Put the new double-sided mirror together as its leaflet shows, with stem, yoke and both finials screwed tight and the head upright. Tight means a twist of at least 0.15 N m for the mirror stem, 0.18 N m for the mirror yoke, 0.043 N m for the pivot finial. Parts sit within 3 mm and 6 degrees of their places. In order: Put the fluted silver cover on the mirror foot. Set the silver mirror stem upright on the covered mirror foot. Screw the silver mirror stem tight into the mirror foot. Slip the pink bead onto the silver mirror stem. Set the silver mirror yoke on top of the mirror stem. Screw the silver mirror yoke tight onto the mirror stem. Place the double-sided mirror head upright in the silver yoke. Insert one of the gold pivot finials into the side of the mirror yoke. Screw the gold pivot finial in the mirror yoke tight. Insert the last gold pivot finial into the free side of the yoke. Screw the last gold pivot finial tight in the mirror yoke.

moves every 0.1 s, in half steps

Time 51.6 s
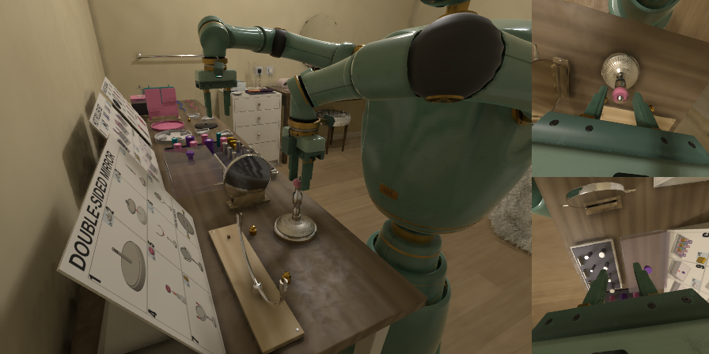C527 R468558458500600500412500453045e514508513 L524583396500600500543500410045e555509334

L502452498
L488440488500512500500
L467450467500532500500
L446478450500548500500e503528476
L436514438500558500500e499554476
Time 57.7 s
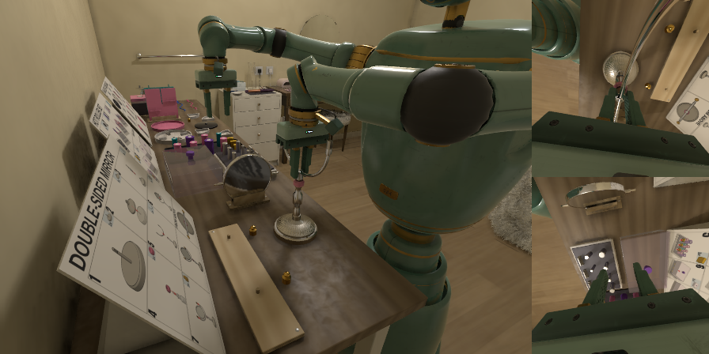C527 R468558458500600500412500453045e514508513 L524578397500600501406500467017e555521331

L502504500498608500500e500546502
L502504500500608500500
L502504500500606500500
L502504500500606500500
L502504500500606500500e504548508
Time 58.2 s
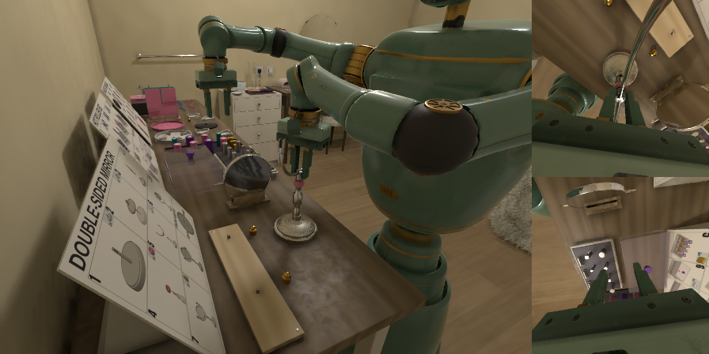C527 R468558458500600500412500453045e514508513 L524578397500600500423500563017e555531332

L502504500500608500500
L502504500500610502500
L502504500500606502500
L500504500500608500500e507546516
L500504500500602500500
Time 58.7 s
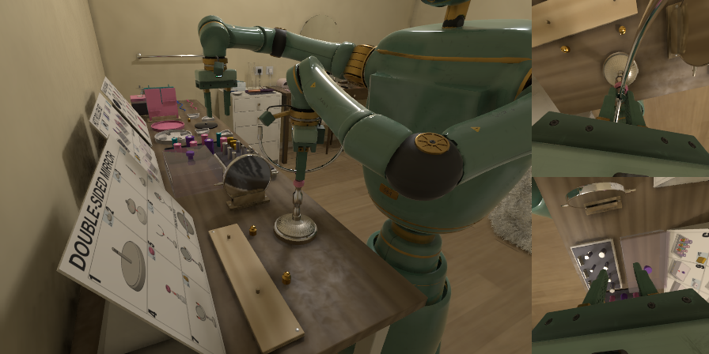C527 R468558458500600500412500453045e514508513 L524578396500600500513500599017e557543334

L500504502500562500500
L500502502500522500500
hold
hold
L500504502500500500523
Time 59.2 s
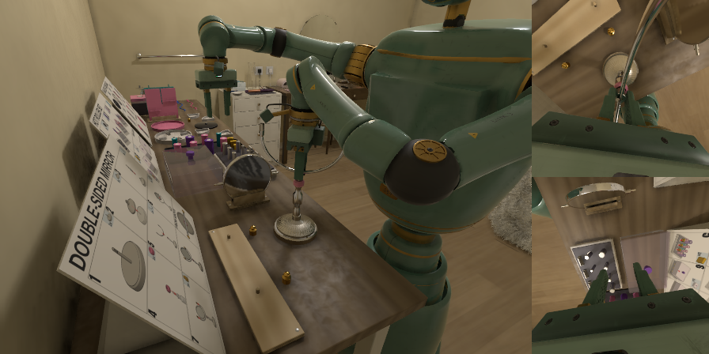C527 R468558458500600500412500453045e514508513 L524578396499600500531500595022e557545336

hold
hold
L502498498
L502484498500492500500
L500460500500476500500
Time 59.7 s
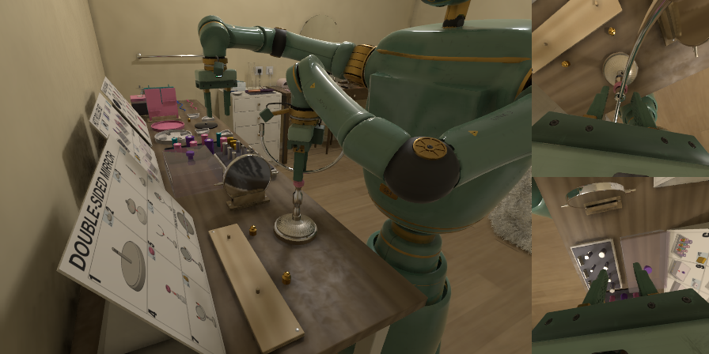C527 R468558458500600500412500453045e514508513 L524576397500600500526500596040e557544336

L500456502500454500500
L502470500502428500500
L502486500502410500500
L500494500500406500500
L500498500500406498500e498462494
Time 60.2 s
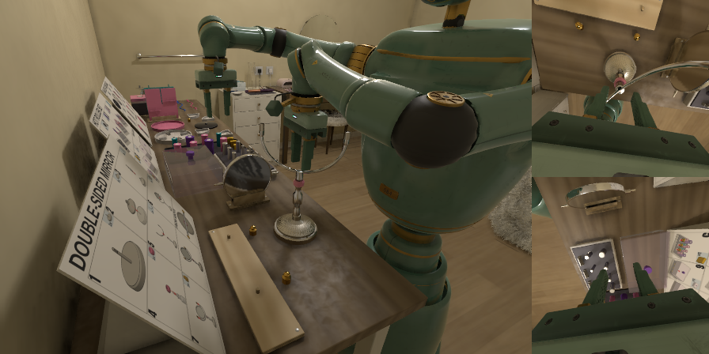C527 R468558458500600500412500453045e514508513 L524571397499600500453500588040e555529332

L502500500500406500500
L502500500500404500500
L500498498502406500500
L500498498502406500500e502468496
L502498500500406500500
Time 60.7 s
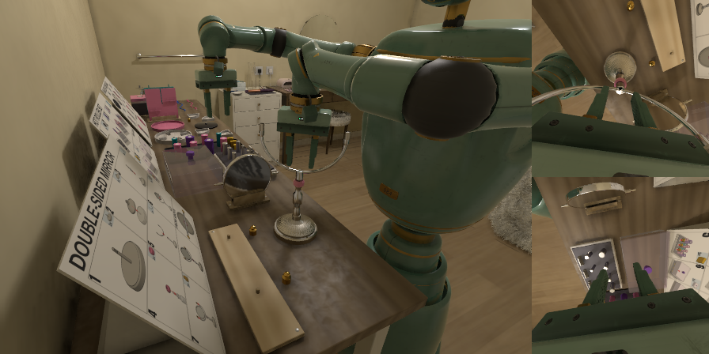C527 R468558458500600500412500453045e514508513 L524571397500600500401500517040e555519331

L502498502500408500500
L502498502502408500500
L502500500502406498500
L502500498500404498500
L500498500500406500500e504468506
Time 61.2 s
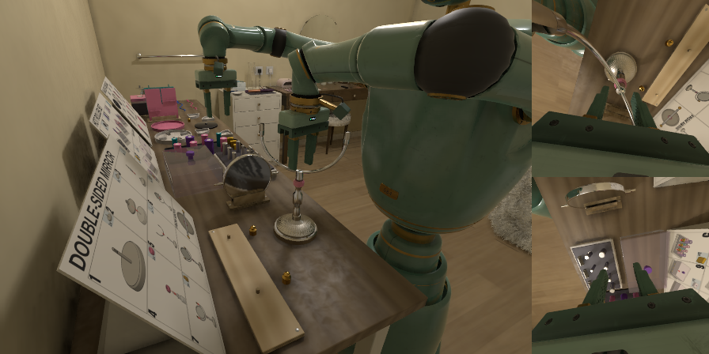C527 R468558458500600500412500453045e514508513 L524571396500600500426500433040e556508332

L500498500500408500500
L502510500502420500500
L502528500502442500500
L502536500500466500500
L500526500500486500500
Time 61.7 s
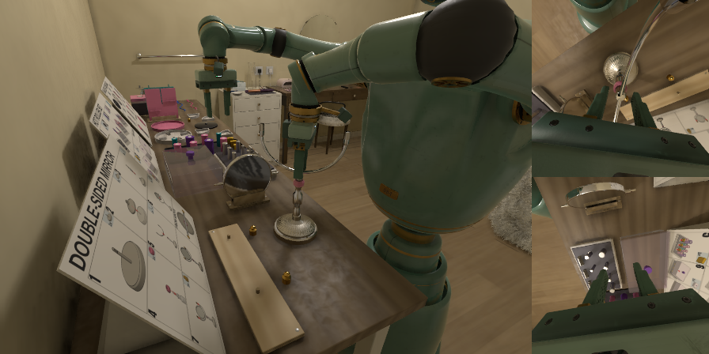C527 R468558458500600500412500453045e514508513 L524577396500600500473500404040e556504334

L500514500500496500500
hold
hold
hold
L502498500500504500460
L502498500500512500500
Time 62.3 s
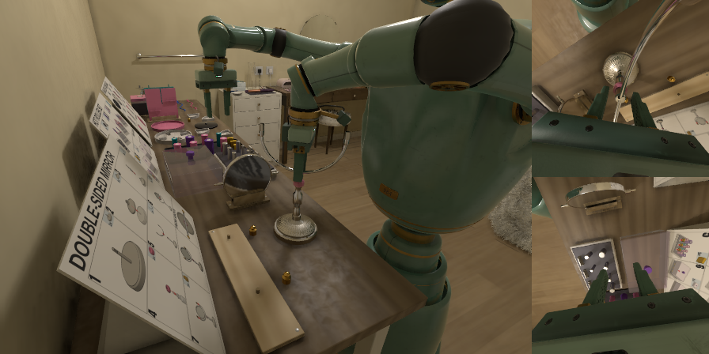C527 R468558458500600500412500453045e514508513 L524578396500600500473500404026e556505334

L502500500500548500500
L500502500500586500500
L500502500500604500500
L500504500500608500500
L500504500500608500500
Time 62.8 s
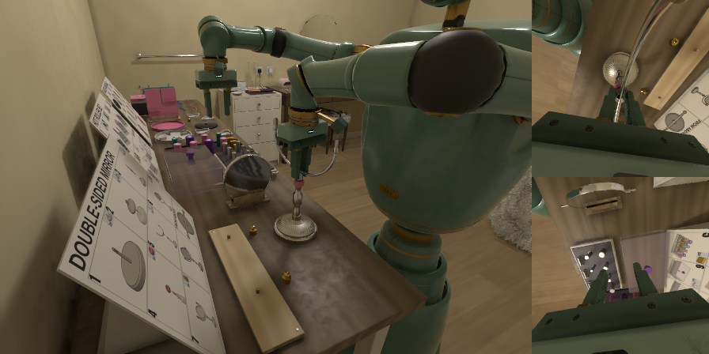C527 R468558458500600500412500453045e514508513 L524578396500600500414500449017e555514332

L500504500500606500500
L500504500500606502500
L500504500500608502500
L500504500500606500500e500548502
L500504500500606500500
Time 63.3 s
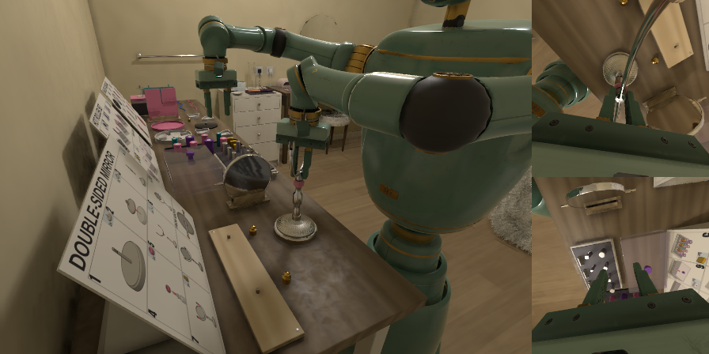C527 R468558458500600500412500453045e514508513 L524578397500600500411500546017e555525331

L500504502500608502500
L500504502500608502500
L500504502500608500500e502546508
L500504502500606500500
L500502502500606502500
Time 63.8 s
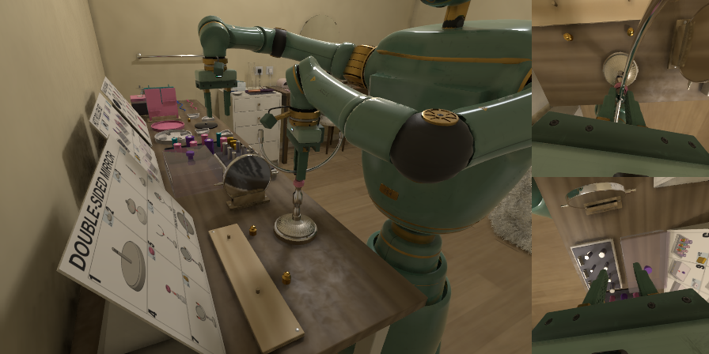C527 R468558458500600500412500453045e513508513 L524578397500600500494500600017e556536333

L500502502500598502523e506542512
L500502502500562500500
L500502502500520500500
R502500500
L502496498500498500500
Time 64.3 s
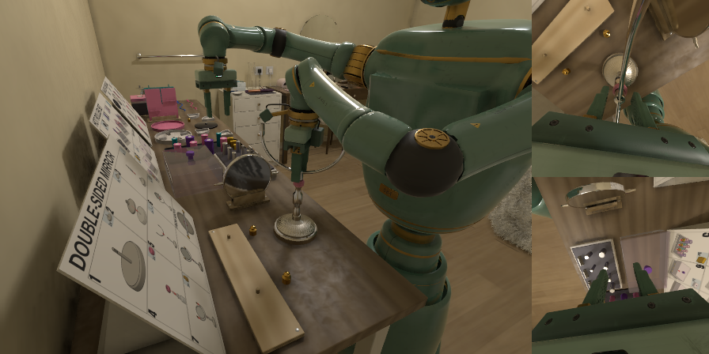C527 R468558458500600500412500453045e514508513 L524578397499600500540500592040e556541334

L502476498500484500500
L502458500500466500500
L502462500500438500500
L502478500502414500500
L502490500502404500500e498460494
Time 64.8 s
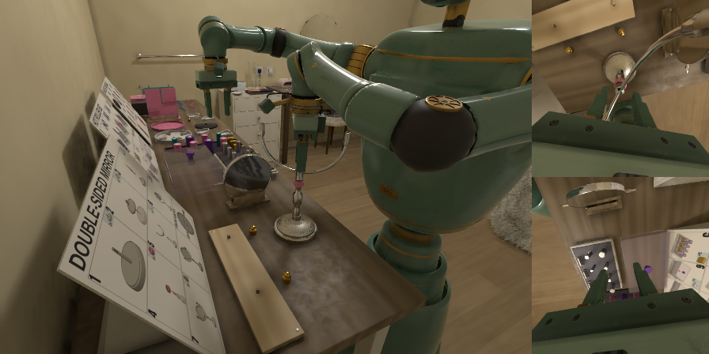C527 R468558458500600500412500453045e514508513 L524571397499600500496500600040e555529332

L502496500500402500500e500464494
L500500500500404500500
L500500500500402500500
L502498500502402498500
L502498500502402498500
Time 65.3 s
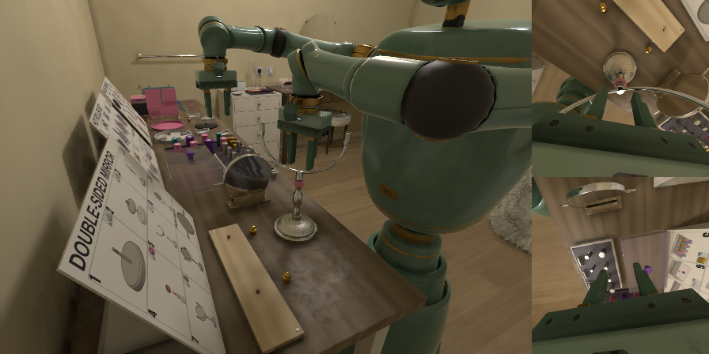C527 R468558458500600500412500453045e514508513 L524571397500600500417500556040e555518331

L500498500500402500500
L500498500500404500500e502464506
L502498500500402500500
L502498500500402500500
L502498500502402500500
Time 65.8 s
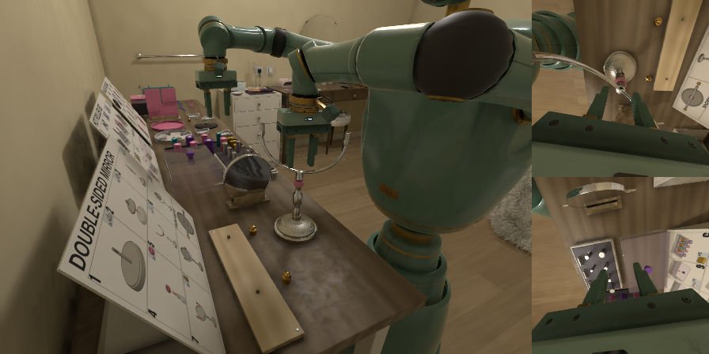C527 R468558458500600500412500453045e514508513 L524571397500600500406500466040e556507332

L500498500502402500500
L500500500500404500500
L502502500500408498500
L502518500502430500500
L502534498500454500500
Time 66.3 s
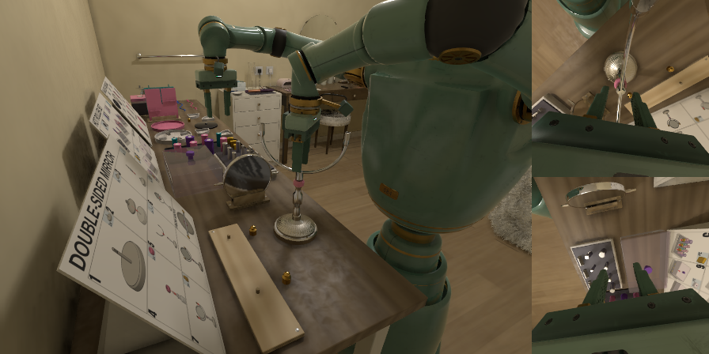C527 R468558458500600500412500453045e514508513 L524573397500600500463500407040e558498335

L502532498500476500500
L500520500
hold
L502500500500500500500
hold
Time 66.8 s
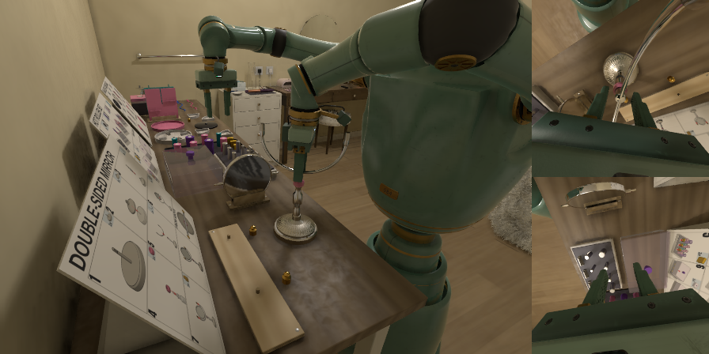C527 R468558458500600500412500453045e514508513 L524578396500600500474500403040e557500336

hold
L500500500500504500460
L500500500500512500500
L502500500500548500500
L502502500500586500500
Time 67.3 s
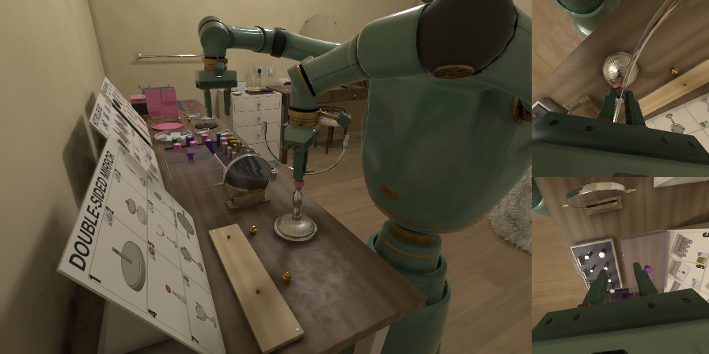C527 R468558458500600500412500453045e514508513 L524578396500600500450500413017e556502335

L500504500500604500500
L500504500500608500500
L500504500500606500500
L500504500500608500500
L500504500500608500500
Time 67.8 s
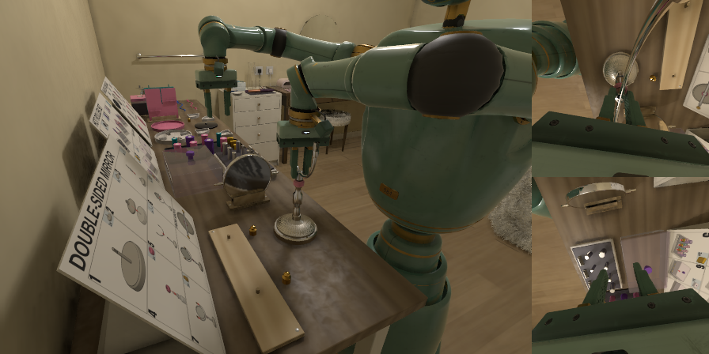C527 R468558458500600500412500453045e514508513 L524578397500600500400500497017e555513332

L500504500500608502500
L498504500500606502500
L498504500500608500500
L498504502500606500500e500550502
L498504502500606502500
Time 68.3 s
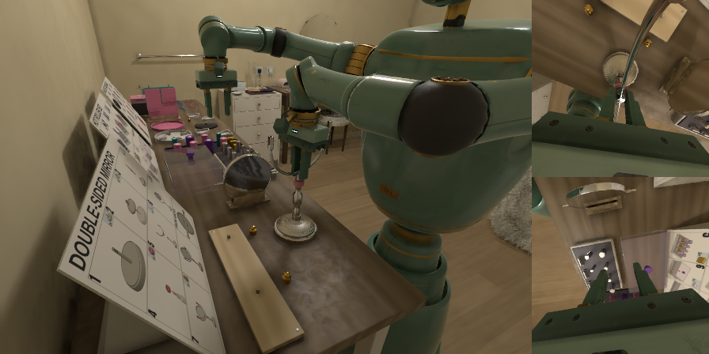C527 R468558458500600500412500453045e514508513 L524578397500600500445500584017e555525331

L498504502500606502500
L498504502500608502500
L500504502500608500500
L500504504500598500523e504546508
L500504504502560500500
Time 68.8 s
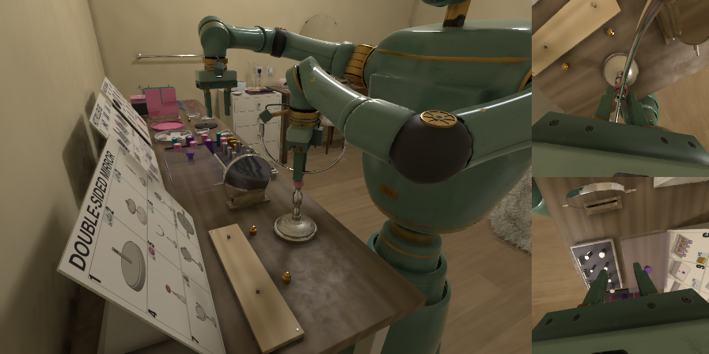C527 R468558458500600500412500453045e514508513 L524579397500600500537500593039e556535333

L500504502502522500500
hold
L502496500500496500500
L502476500500484500500
L502458498500466500500
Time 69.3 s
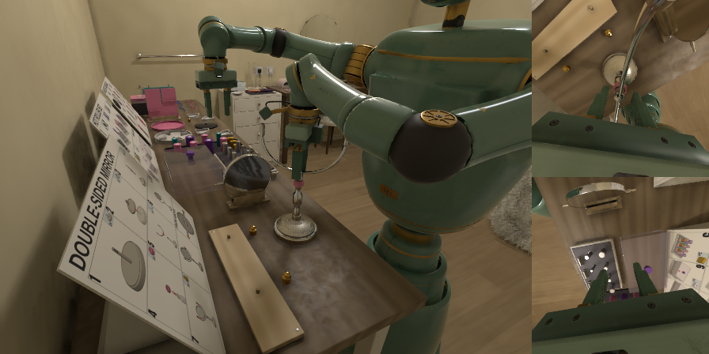C527 R468558458500600500412500453045e514508513 L524575397500600500533500595040e555535333

L502462498500438500500
L502478500500414500500
L500492500500404500500
L500496500500402500500
L502498500500402500500
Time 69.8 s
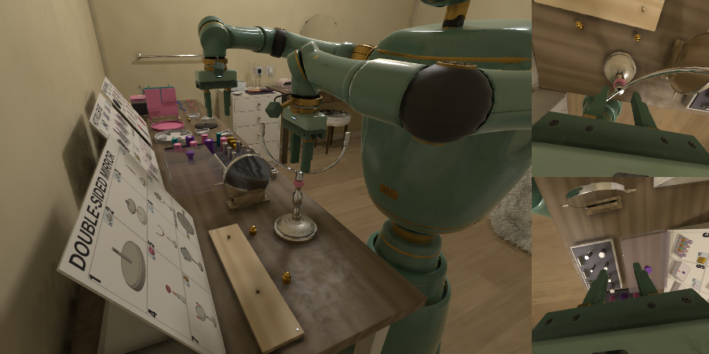C527 R468558458500600500412500453045e514508513 L524571397499600500451500587040e555521331

L502498500500404500500e502468500
L502498500502404500500
L500500500502402500500
L500498500500402498500
L502498500500404498500
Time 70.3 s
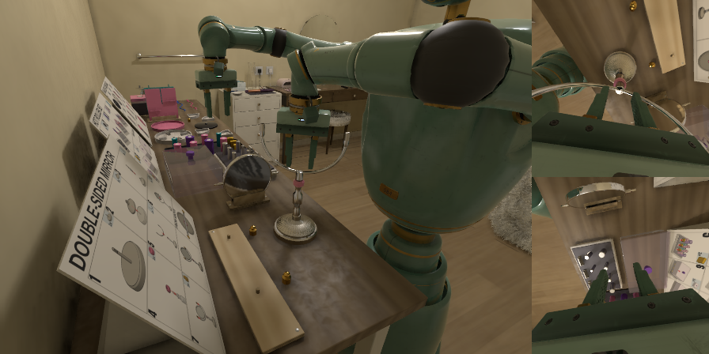C527 R468558458500600500412500453045e514508513 L524571397500600500401500513040e556510332

L502498500500404500500
L502498500500402500500
L500498500502404500500
L500498502502402500500
L502500500500404500500
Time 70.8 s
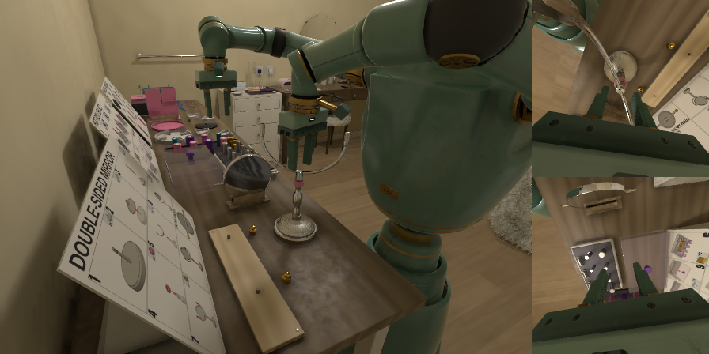C527 R468558458500600500412500453045e514508513 L523571397500600500431500427040e557499335

L502502500500406500500
L502518500500428500500
L502534500500454500500
L500532500502478500500
L500520500502492500500
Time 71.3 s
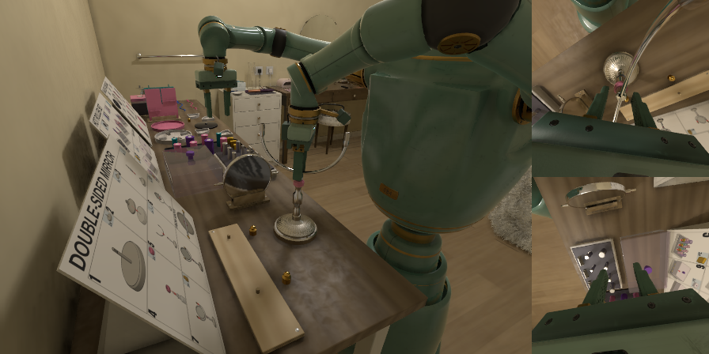C527 R468558458500600500412500453045e514508513 L524578397500600501474500404040e558496338

L502508500500498500500
hold
hold
hold
L500500500500502500460
L500500498500512500500
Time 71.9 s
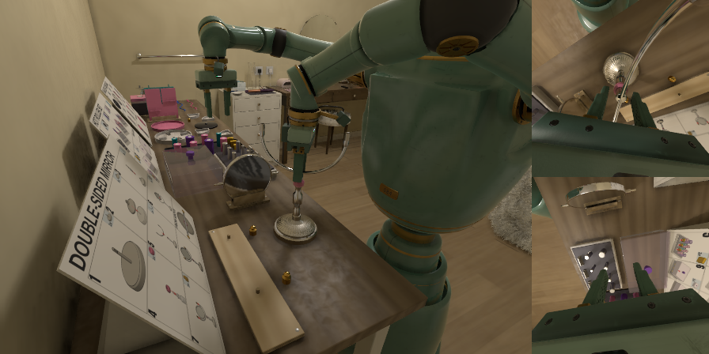C527 R468558458500600500412500453045e514508513 L524578397500600500473500404026e557496338

L500500498500548500500
L502500500500586500500
L502502500500604500500
L502502500500608500500
L500502500500608500500
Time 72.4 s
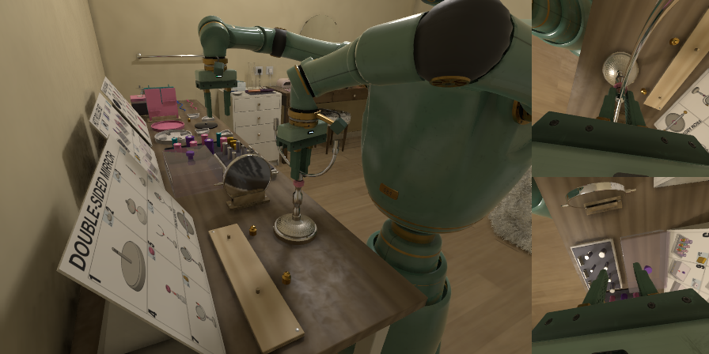C527 R468558458500600500412500453045e514508513 L524578397500600500414500449017e556505334

L500502500500606500500
L500502500500606502500
L500502500500606502500
L500502500500606500500
L500502500500604500500
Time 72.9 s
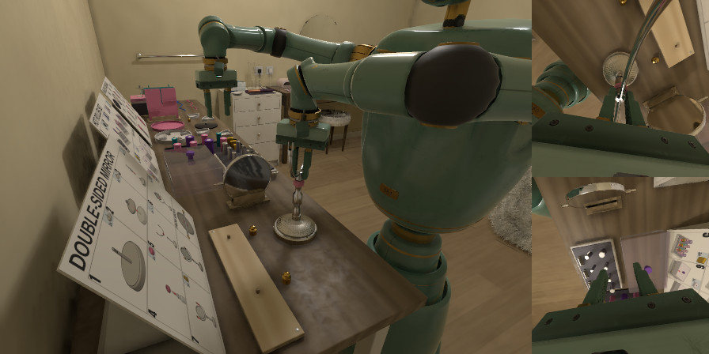C527 R468558458500600500412500453045e514508513 L524578397500600500412500547017e555517331

L498502500500606502500
L498502500500606502500
L500502500500606502500
L500502500500606500500
L500502502500604500500
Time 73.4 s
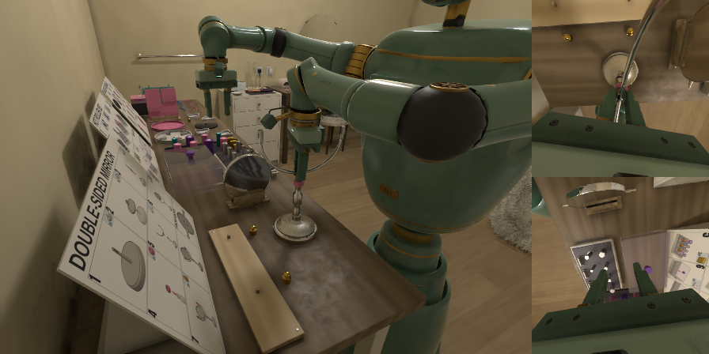C527 R468558458500600500412500453045e514508513 L524579397500600500494500600017e555527331

L500502502500598500523
L500502502500562500500
L500502500502522500500
hold
L502496500500496502500
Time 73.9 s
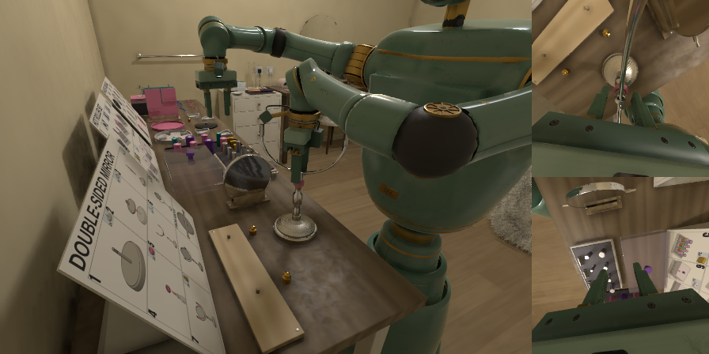C527 R468558458500600500412500453045e514508513 L524579396500600501541500591040e556533332

L502476500500482500500
L500458500500466500500
L500462500500438500500
L502480500500414500500
L502492500500404500500e500462498
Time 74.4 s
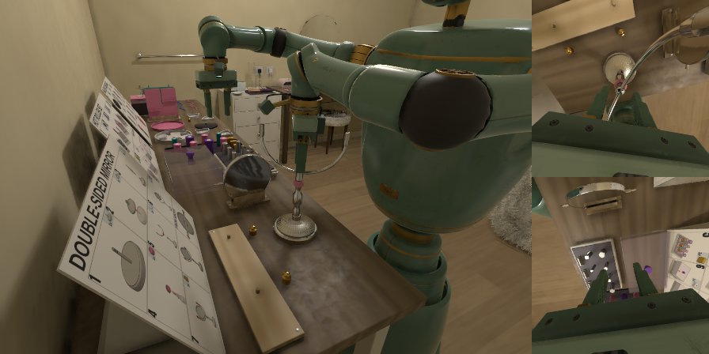C527 R468558458500600500412500453045e514508513 L524572396499600500496500600040e555521331

L502496500500402498500
L500498500502402498500
L500498502500404500500
L502498500500402500500
L502498500500402500500
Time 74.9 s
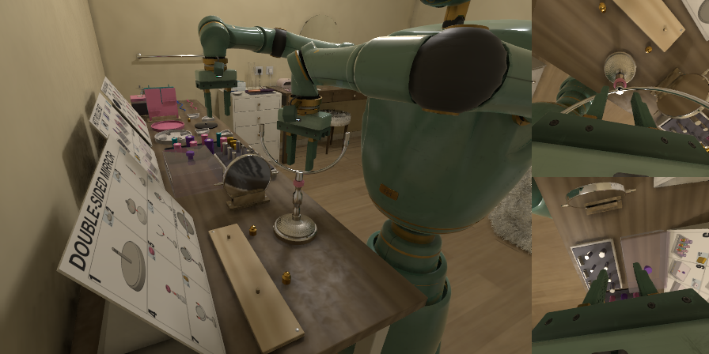C527 R468558458500600500412500453045e514508513 L524572397500600500417500556040e556511332

L500498500500402500500
L500498500500404500500
L502498500500402500500
L502498500502402500500
L502498500502402500500
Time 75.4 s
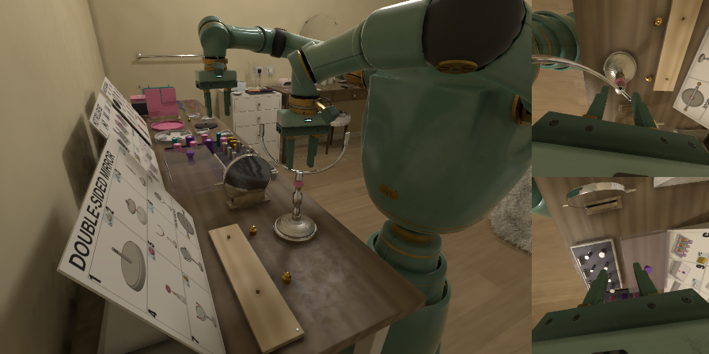C527 R468558458500600500412500453045e514508513 L524572396500600500406500466040e557499334

L502500500500402500500
L502500502500402500500
L500502502502408500500
L500518500502430500500
L502534498500454500500
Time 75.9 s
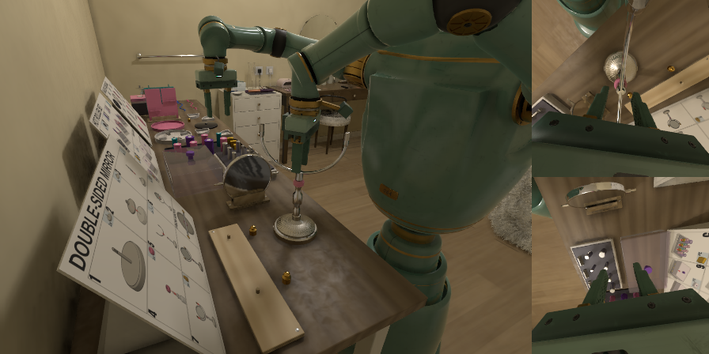C527 R468558458500600500412500453045e514508513 L524574396499600500463500407040e559491340

L502532500500476500500
L502520500500492500500
L502508500
hold
L500500500
hold
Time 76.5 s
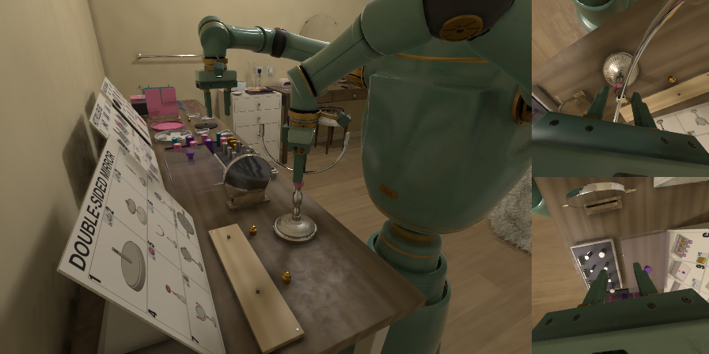C527 R468558458500600500412500453045e514508513 L524579396500600500474500403040e558492341

hold
hold
L502498500500502500460
L500498500500512500500
L500500500500548500500
L500500500500586500500
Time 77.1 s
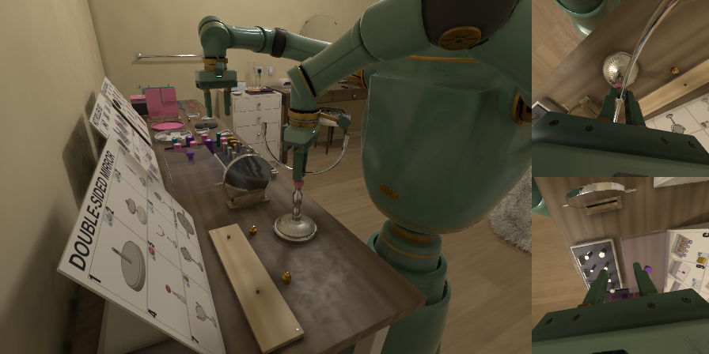C527 R468558458500600500412500453045e514508513 L524579396500600500450500413017e558495339

L500502500500604500500
L500502500500606500500
L500502500500606500500e495538484
L500502500500608500500
L500502500500606502500
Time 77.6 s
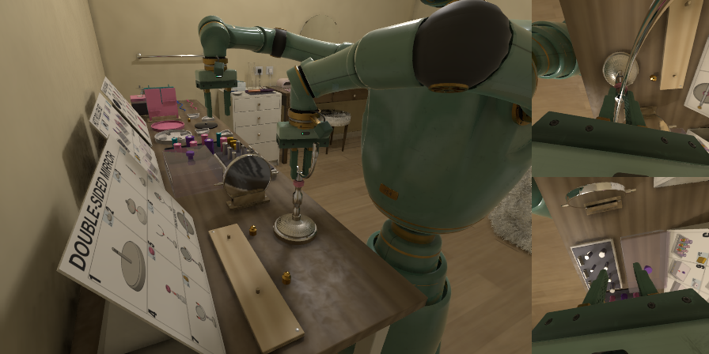C527 R468558458500600500412500453045e514508513 L524579397500600500400500497017e556506334

L500502500500606502500
L500502500500608500500
L500502500500606500500
L498502500500606502500
L498502500500606502500
